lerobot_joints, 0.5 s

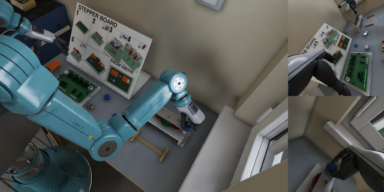R joints 5 26 35 95 -15 -99 69, 282 -638 117, 0 0 -100, -32 -95 0, 7, tips 3 32 124, 23 61 126, 7 45 69. L joints 39 20 -59 119 33 -80 18, 367 -15 180, 0 0 -100, -59 80 0, 96, tips 15 12 123, 21 -106 124, 4 -106 125. Torso joints 405. Base. Camera -120 -538 786, 57 12 -81, 31 -95 7
{"right_j1.pos": 4.8, "right_j2.pos": 26.0, "right_j3.pos": 34.6, "right_j4.pos": 94.7, "right_j5.pos": -15.1, "right_j6.pos": -99.0, "right_j7.pos": 68.8, "right_grip.pos": 7, "right_thumb_x.pos": 3.2, "right_thumb_y.pos": 31.6, "right_thumb_z.pos": 123.9, "right_index_x.pos": 23.4, "right_index_y.pos": 61.5, "right_index_z.pos": 125.6, "right_middle_x.pos": 6.8, "right_middle_y.pos": 44.7, "right_middle_z.pos": 69.3, "left_j1.pos": 38.7, "left_j2.pos": 20.3, "left_j3.pos": -58.5, "left_j4.pos": 119.0, "left_j5.pos": 32.9, "left_j6.pos": -79.8, "left_j7.pos": 18.0, "left_grip.pos": 100, "left_thumb_x.pos": 15.2, "left_thumb_y.pos": 12.0, "left_thumb_z.pos": 123.1, "left_index_x.pos": 21.2, "left_index_y.pos": -105.6, "left_index_z.pos": 124.2, "left_middle_x.pos": 4.1, "left_middle_y.pos": -106.2, "left_middle_z.pos": 125.3, "t1.pos": 405.0, "forward.pos": 0.0, "left.pos": 0.0, "turn_left.pos": 0.0}

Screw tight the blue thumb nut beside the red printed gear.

{"right_j1.pos": 5.0, "right_j2.pos": 26.1, "right_j3.pos": 34.5, "right_j4.pos": 94.5, "right_j5.pos": -15.2, "right_j6.pos": -99.2, "right_j7.pos": 68.9, "right_grip.pos": 14, "right_thumb_x.pos": 14.7, "right_thumb_y.pos": 25.4, "right_thumb_z.pos": 125.1, "right_index_x.pos": 14.6, "right_index_y.pos": 67.5, "right_index_z.pos": 126.0, "right_middle_x.pos": 6.8, "right_middle_y.pos": 44.7, "right_middle_z.pos": 68.6, "left_j1.pos": 38.7, "left_j2.pos": 20.3, "left_j3.pos": -58.5, "left_j4.pos": 118.8, "left_j5.pos": 33.0, "left_j6.pos": -79.7, "left_j7.pos": 18.0, "left_grip.pos": 100, "left_thumb_x.pos": 15.2, "left_thumb_y.pos": 11.9, "left_thumb_z.pos": 123.1, "left_index_x.pos": 21.2, "left_index_y.pos": -105.6, "left_index_z.pos": 124.3, "left_middle_x.pos": 4.1, "left_middle_y.pos": -106.1, "left_middle_z.pos": 125.3, "t1.pos": 405.1, "forward.pos": 0.0, "left.pos": 0.0, "turn_left.pos": 0.0}
